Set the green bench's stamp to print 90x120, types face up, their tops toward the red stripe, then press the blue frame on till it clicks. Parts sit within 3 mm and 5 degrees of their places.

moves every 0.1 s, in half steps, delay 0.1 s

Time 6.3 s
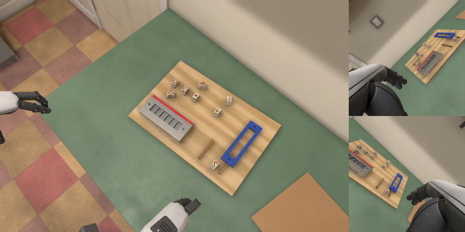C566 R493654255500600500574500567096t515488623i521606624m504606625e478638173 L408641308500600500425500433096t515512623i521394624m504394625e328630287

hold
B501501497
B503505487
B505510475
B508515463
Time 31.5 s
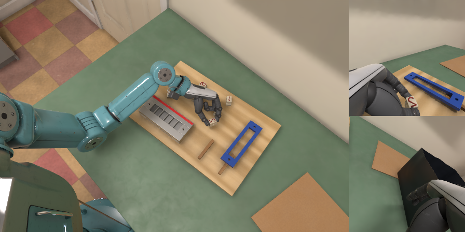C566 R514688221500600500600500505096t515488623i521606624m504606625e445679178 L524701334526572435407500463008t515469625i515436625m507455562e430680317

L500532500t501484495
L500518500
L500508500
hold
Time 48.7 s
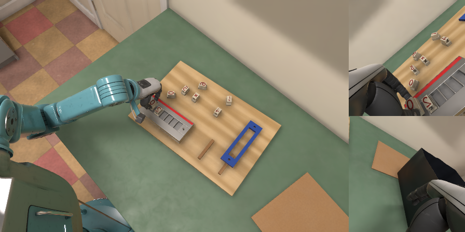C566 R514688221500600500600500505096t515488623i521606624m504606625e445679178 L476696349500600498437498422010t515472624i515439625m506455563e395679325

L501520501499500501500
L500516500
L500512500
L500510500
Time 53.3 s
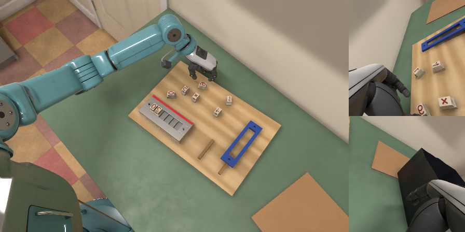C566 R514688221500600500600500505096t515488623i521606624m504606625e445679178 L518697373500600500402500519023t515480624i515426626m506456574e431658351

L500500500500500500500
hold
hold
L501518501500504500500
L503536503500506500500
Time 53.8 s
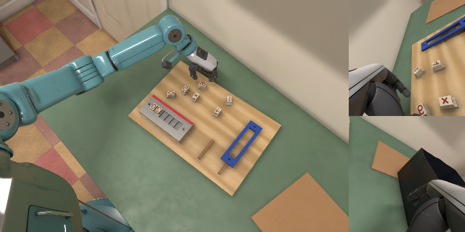C566 R514688221500600500600500505096t515488623i521606624m504606625e445679178 L518697373500600500402500519023t515480624i515426626m506456574e431658351

L501540501500506500500
L500534500
L501528499
L500522500
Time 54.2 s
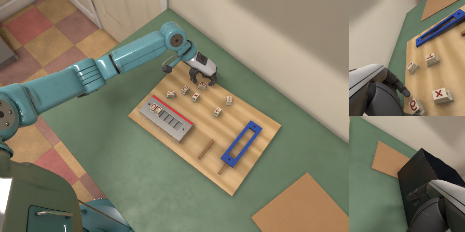C566 R514688221500600500600500505096t515488623i521606624m504606625e445679178 L519705373500600499403500522023t515480624i515426626m506456574e432659350

L500512500
hold
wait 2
Lt500495500i500506500
hold
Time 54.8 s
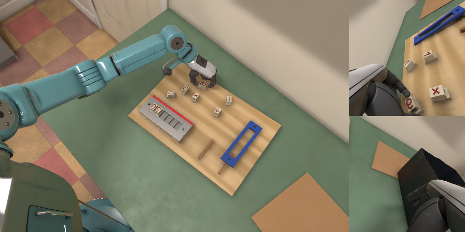C566 R514688221500600500600500505096t515488623i521606624m504606625e445679178 L519707373500600500403500522023t515480624i515426626m506456574e433659349

Lt500495500i500506500
Lt500495500i500506500
Lt500496500i500506500
Lt500495500i501506500
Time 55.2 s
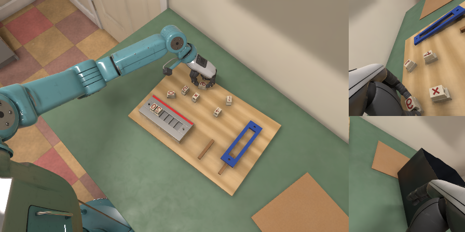C566 R514688221500600500600500505096t515488623i521606624m504606625e445679178 L519707373500600500403500522013t515473625i515435626m507456574e433660349

Lt500495500i501507500
Lt500495498i501506498
Lt501489497i502512496m500500497
Lt501484495i502516494
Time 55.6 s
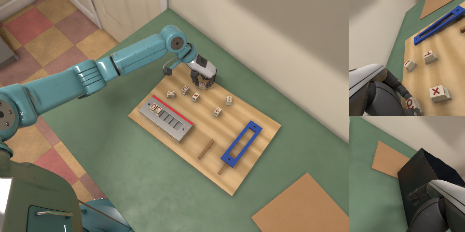C566 R514688221500600500600500505096t515488623i521606624m504606625e445679178 L519707373500600500403500522010t515472625i516437626m507456574e433659349

Lm500500497
Lt501483495i502516495m500500497
Lm500500497
Lm500500497
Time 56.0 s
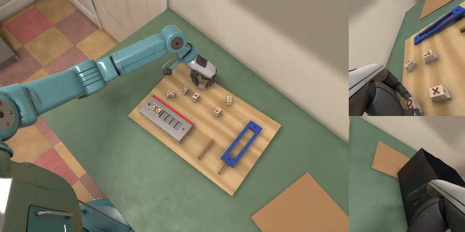C566 R514688221500600500600500505096t515488623i521606624m504606625e445679178 L519707373500600500403500522009t515471624i515438626m507456570e433660349

hold
L500488500t502483495i503516494m500500497
L500468500
L500450500
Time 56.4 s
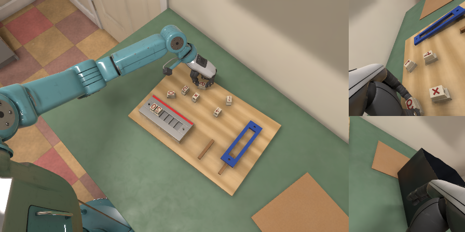C566 R514688221500600500600500505096t515488623i521606624m504606625e445679178 L519706373500600500403500522009t515471624i515439626m507456567e433659349

L500440500500498500500m500500497
L498438493500494500500
L494438483500486500500
L490448470499476501500
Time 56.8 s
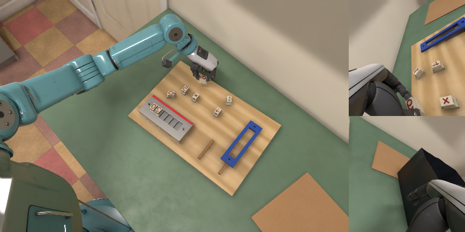C566 R514688221500600500600500505096t515488623i521606624m504606625e445679178 L519695372500600500402500520009t515471624i516439626m507456564e431657352

L485466461499468501500
L482484455500464500500
L481494454500462500500
L479498452497462500500
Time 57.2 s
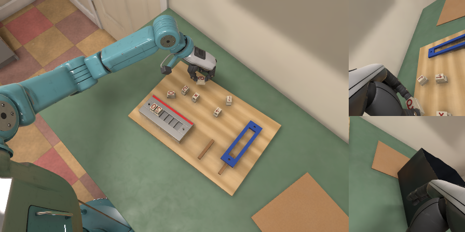C566 R514688221500600500600500505096t515488623i521606624m504606625e445679178 L516687365500600500400500499009t515471624i516439626m507456563e425660351

L478500451497462500500
L477500452500462500500
L474500452501460501500
L472500451499460501500
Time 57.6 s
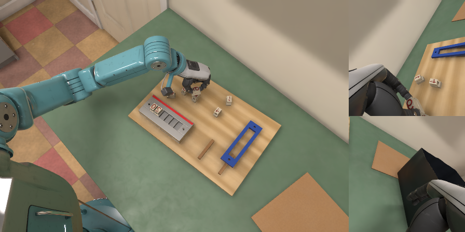C566 R514688221500600500600500505096t515488623i521606624m504606625e445679178 L510686354501600500405501468009t515471624i516439626m507456563e420668344

L469500451499462501500
L469502451499462501500
L468502450500462503500
L467506448501462501500
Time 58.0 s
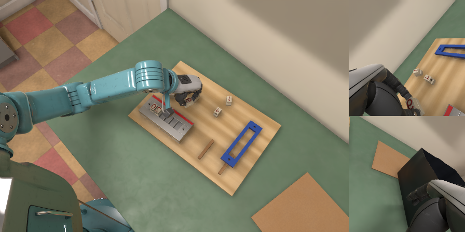C566 R514688221500600500600500505096t515488623i521606624m504606625e445679178 L504687343501600499419500442009t515471624i516439626m507456563e420674337

L467514451500464500500
L470528460499470501500
L480540472500480503500
L488538483501488501500
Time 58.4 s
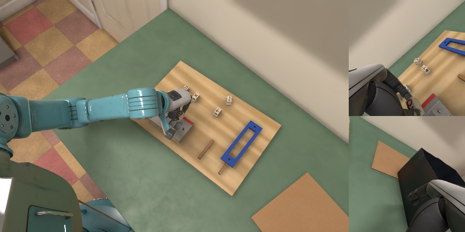C566 R514688221500600500600500505096t515488623i521606624m504606625e445679178 L498689335501600499434500425009t515471624i516439626m507456563e418677330

L496520493t503483495i502515495m500499500
hold
hold
L501512499499498501500
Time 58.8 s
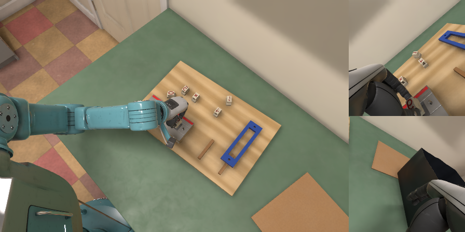C566 R514688221500600500600500505096t515488623i521606624m504606625e445679178 L496694332501600500438500422009t516471624i516439626m507455563e416679327

L501522499497496500500
L501522499
L501516501
L500512500
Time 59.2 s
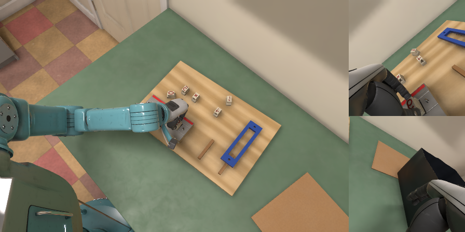C566 R514688221500600500600500505096t515488623i521606624m504606625e445679178 L496698332500600499439499421009t517471624i516439626m507455563e415680326

L500512500
L500510500
L500512500
L500516500
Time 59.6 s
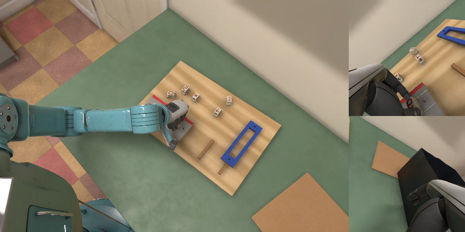C566 R514688221500600500600500505096t515488623i521606624m504606625e445679178 L497700332501600499439499421009t517470624i515438626m507455563e414680326

L499520499
L499520499
Lt500485496i503517494
hold
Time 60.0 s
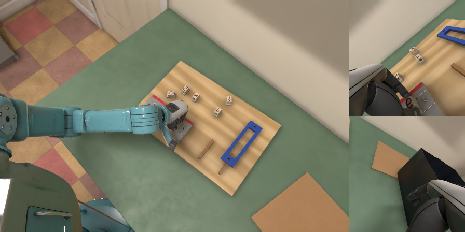C566 R514688221500600500600500505096t515488623i521606624m504606625e445679178 L497700332501600499439500421008t516470624i515438626m507455563e414680325

hold
L500504500
L500492500
L500484500
L499476499
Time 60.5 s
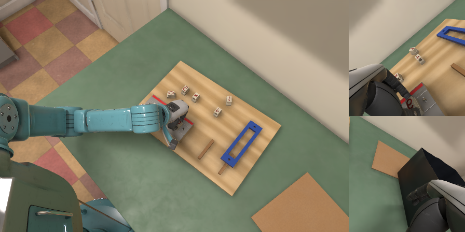C566 R514688221500600500600500504096t515488623i521606624m504606625e445679178 L497699332500600498439499421009t516470624i516438626m507455563e415680326

L500476500
L501482501
L501490501
hold
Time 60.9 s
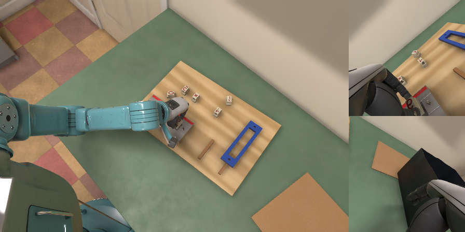C566 R514688221500600500600500505096t515488623i521606624m504606625e445679178 L497695332501600499439499421009t516470624i516438626m507455563e417679326

hold
hold
L499510501503504497500
L497518503503508494500
L496520501503508494500
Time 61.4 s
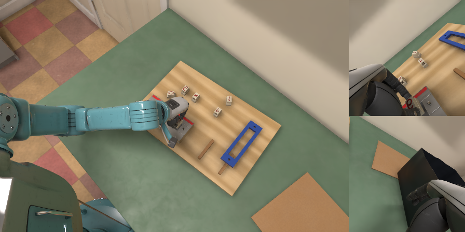C566 R514688221500600500600500505096t515488623i521606624m504606625e445679178 L496696332502600500437501422009t516470624i516438626m507455563e414680326

L499516501
L500514500
L501512499
L501510499
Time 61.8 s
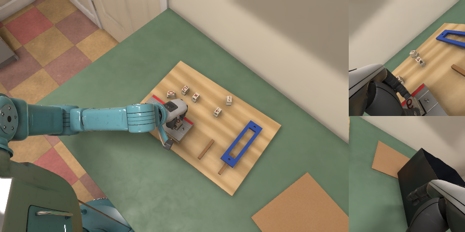C566 R514688221500600500600500505096t515488623i521606624m504606625e445679178 L496699333504600500436503424009t516470624i516438626m507455563e412680326

L500510500
L500512500
L500514500t502484495
hold
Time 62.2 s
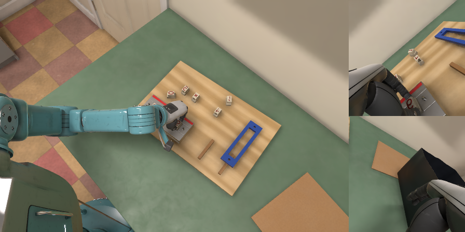C566 R514688221500600500600500505096t515488623i521606624m504606625e445679178 L496702333504600500435503424009t516470624i516438626m507455563e411680326

hold
Lt501488497i502512496
Lt500496499i500504499
Lt500501500i500499500
